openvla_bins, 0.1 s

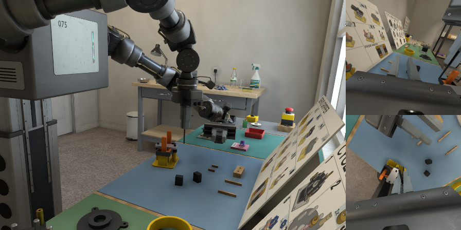R 40 33 822, -4 97 22, 54 21 -82, 4. L 148 75 805, -21 21 -95, -98 -9 20, 21. Base. Camera 361, 4 -97 -23

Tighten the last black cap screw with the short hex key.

122 127 130 128 128 128 0 128 128 128 128 128 128 48 128 128 128
